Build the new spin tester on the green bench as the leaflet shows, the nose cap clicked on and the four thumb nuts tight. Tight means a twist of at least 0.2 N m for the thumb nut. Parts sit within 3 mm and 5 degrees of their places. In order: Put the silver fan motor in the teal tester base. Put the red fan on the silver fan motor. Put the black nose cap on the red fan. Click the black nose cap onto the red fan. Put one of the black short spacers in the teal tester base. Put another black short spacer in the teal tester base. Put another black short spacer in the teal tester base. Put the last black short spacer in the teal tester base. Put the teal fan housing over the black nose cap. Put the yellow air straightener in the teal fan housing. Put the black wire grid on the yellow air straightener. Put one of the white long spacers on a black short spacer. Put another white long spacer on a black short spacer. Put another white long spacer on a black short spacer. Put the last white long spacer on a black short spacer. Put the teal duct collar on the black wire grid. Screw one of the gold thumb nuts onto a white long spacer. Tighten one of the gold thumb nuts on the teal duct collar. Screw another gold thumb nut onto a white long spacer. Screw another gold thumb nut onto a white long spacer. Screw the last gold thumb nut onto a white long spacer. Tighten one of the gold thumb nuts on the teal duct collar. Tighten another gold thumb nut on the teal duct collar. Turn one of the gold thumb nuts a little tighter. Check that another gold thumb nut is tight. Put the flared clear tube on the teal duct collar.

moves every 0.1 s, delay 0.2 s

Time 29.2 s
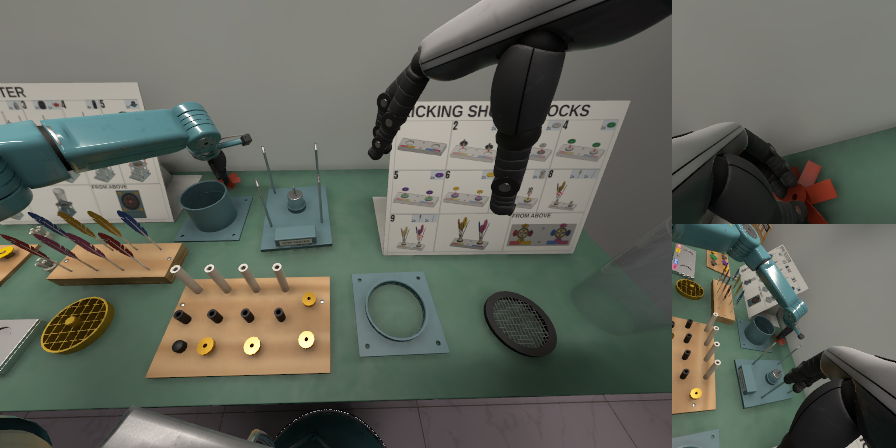C549 R522527291500600500427500568096t515488623i521606624m504606625e601518274 L419597379498600502559503419015t516467624i521438624m504437626e394535297 E512549

L500495500t500495499
L500497500t499497499i500499501m500504498
hold
hold
L500500499500499500500
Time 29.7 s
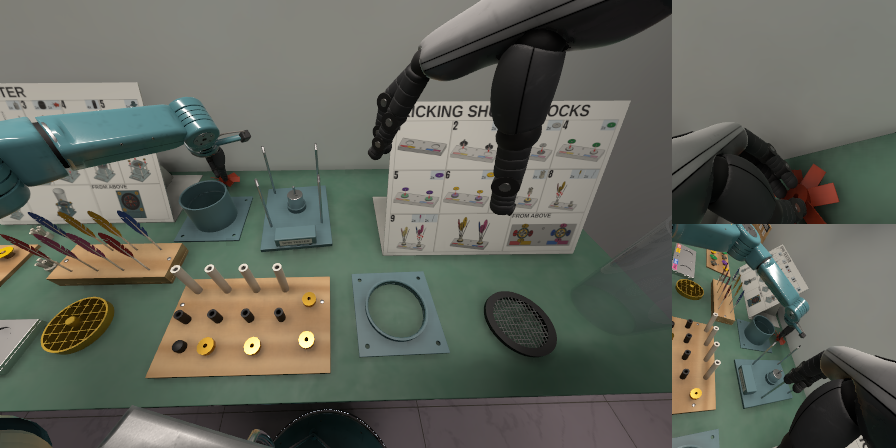C549 R522527291500600500427500568096t515488623i521606624m504606625e601518274 L419595379498600502558503419012t516465624i521438624m504437626e394534297 E512549

hold
L500500499500498500500
L500500498t500496499
L501501498500498500500
Li500501500
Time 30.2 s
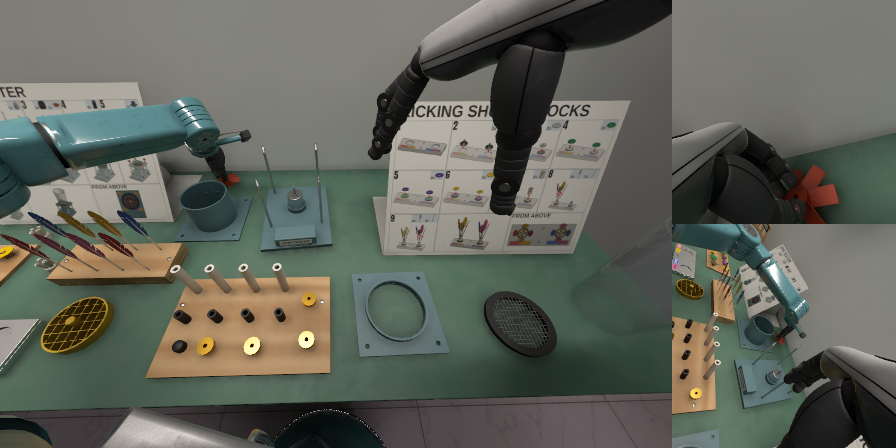C549 R522527291500600500427500568096t515488623i521606624m504606625e601518274 L419595378498600502560503420013t516466624i521438625m504438626e394534297 E512549

L501500499500499500500
L500500498500498500500
L500500498
L500500498500498500500
hold
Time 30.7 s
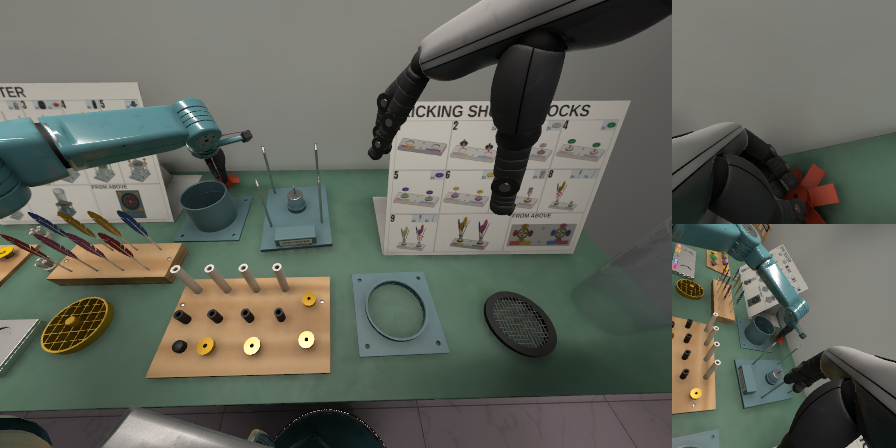C549 R522527291500600500427500568096t515488623i521606624m504606625e601518274 L419595377498600502563503422012t516466624i521439625m503437626e394534297 E512549

L500500499500499500500
L500501498500498500500
L500501498
L500500498500498500500
L500500498
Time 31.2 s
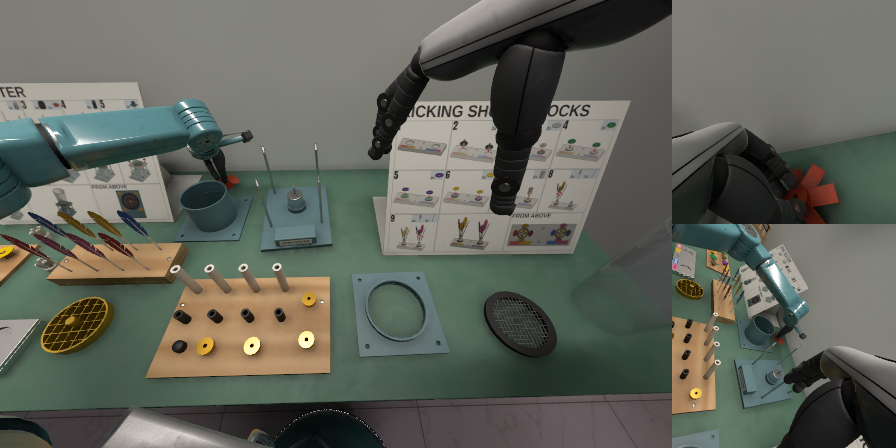C549 R522527291500600500427500568096t515488623i521606624m504606625e601518274 L419595376498600502565503424012t516465624i521439625m503437626e394534297 E512549

L500500499500499500500
L500500499500498500500
hold
L501501498500499500500
L501501498500499500500
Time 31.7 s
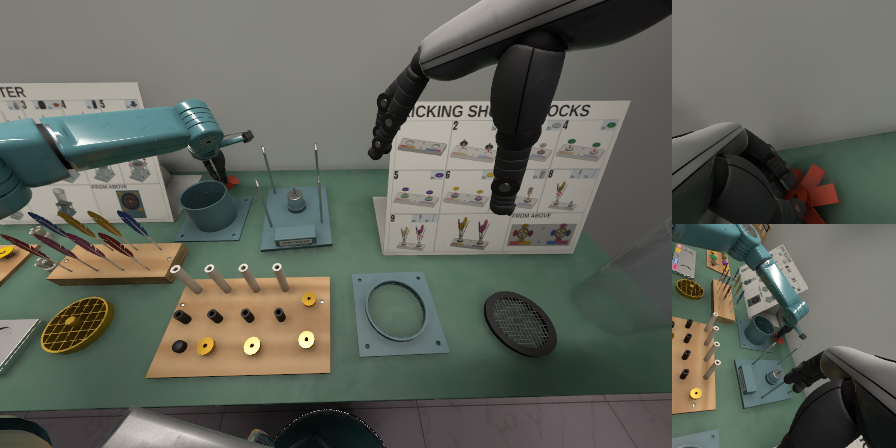C549 R522527291500600500427500568096t515488623i521606624m504606625e601518274 L419595376498600502567503426012t516465624i521439625m503437626e395534297 E512549

L500501498500498500500
Le501496501
L500501499500499500500
L500501499500499500500
L500502499
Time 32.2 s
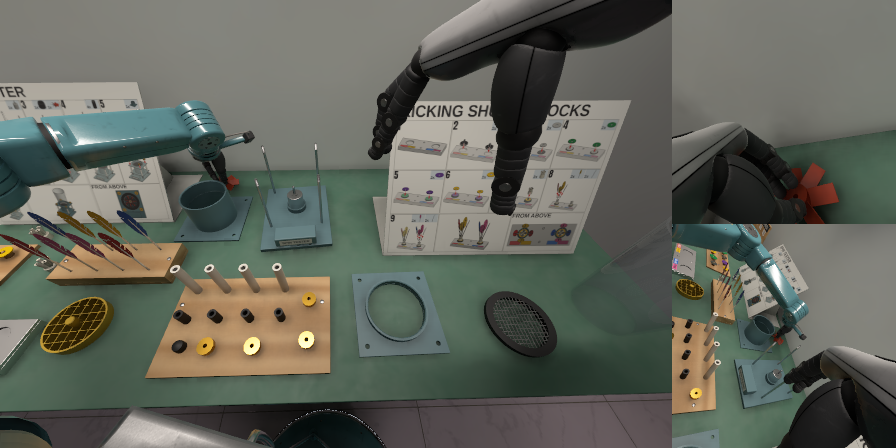C549 R522527291500600500427500568096t515488623i521606624m504606625e601518274 L419595375498600502569503427012t516465624i521439625m503437626e395534297 E512549

L500502499t500495499
L500502500m501504499
L500502500
hold
Lt500496499i499502499m500503499
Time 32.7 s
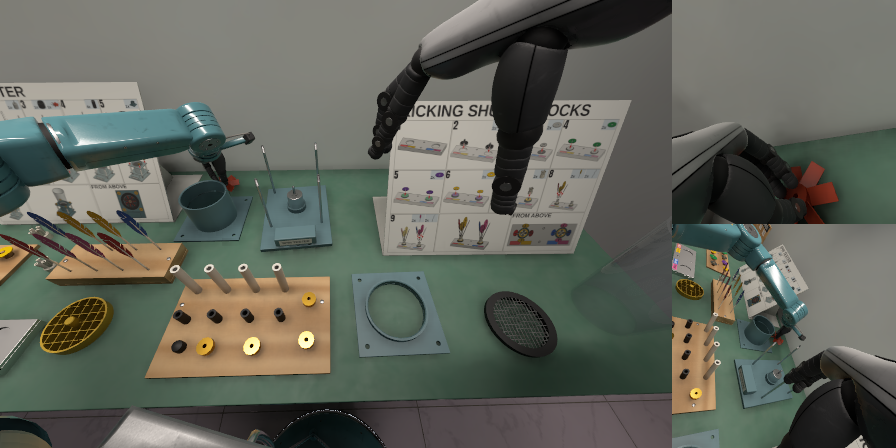C549 R522527291500600500427500568096t515488623i521606624m504606625e601518274 L419596374498600502569503428012t516465624i521439625m504437626e395534297 E512549

Lt500496499i499503499m500503499
Lt500495498i500504499
hold
Lt500504501i500497501m500496501
Lt499517503i500488502m500487502
Lt499525503i500482502m500481501
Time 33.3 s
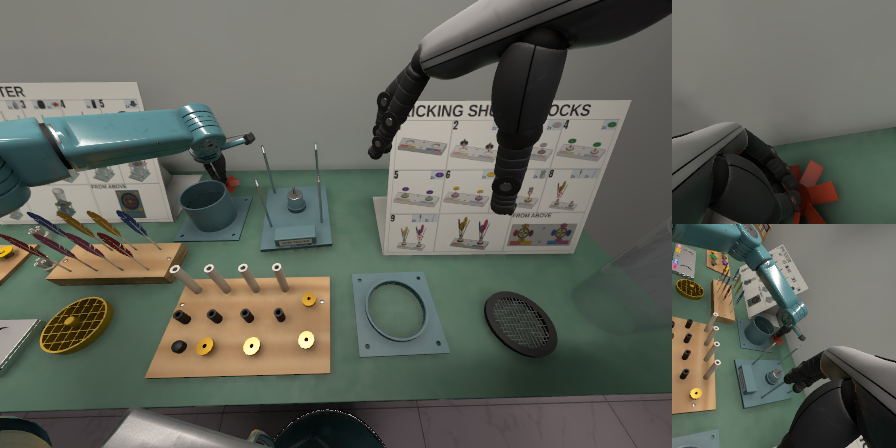C549 R522527291500600500427500568096t515488623i521606624m504606625e601518274 L419596374498600502569503428000t516456621i521443624m504444624e395534297 E512549

Lt499521501i500484500m500483500
Lt500513500i500488499m500488499
Li500496500m500496500
hold
Lm500501500
